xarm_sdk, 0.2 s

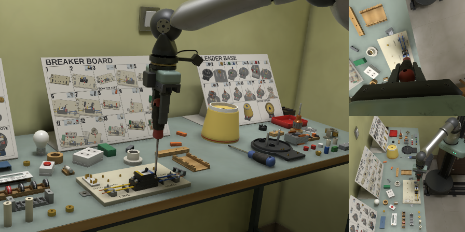R 690 58 198, -1 1 -100, -49 87 1, 33. Camera 601 1122 500, 5 -96 -27, -99 -7 9
arm.set_servo_cartesian([690.1, 58.2, 198.1, 179.5, -0.1, -150.5])
arm.set_gripper_position(254)

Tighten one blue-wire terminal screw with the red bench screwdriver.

arm.set_servo_cartesian([689.3, 57.5, 196.1, 179.5, -0.1, -157.0])
arm.set_gripper_position(2)
